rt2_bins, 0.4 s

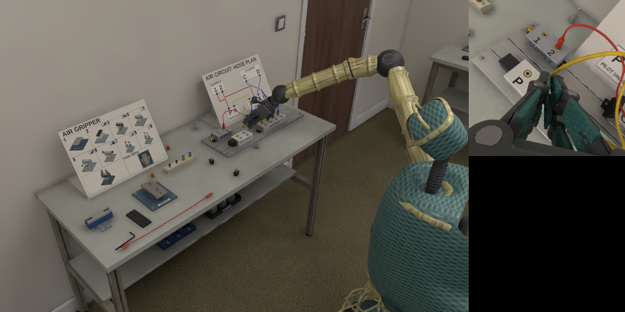R 938 -291 933, 62 20 -76, 31 -95 0, 5. Base. Camera -26 1299 2029, 45 -69 -57, -83 -55 0

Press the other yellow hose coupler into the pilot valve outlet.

0 128 128 126 129 128 128 255 128 128 128
